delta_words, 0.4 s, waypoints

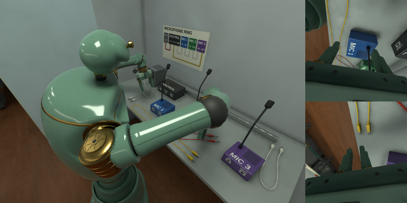R 231 560 445, -24 87 -44, 67 47 57, 19. L -48 532 876, 22 94 -26, 76 0 65, 80. Base. Camera 1507, -1 60 80, 100 2 0

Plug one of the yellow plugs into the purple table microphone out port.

R left 1 down 84 near 1 tipaway 0 L left 1 down 8 near 1 tipaway 0 B500500500
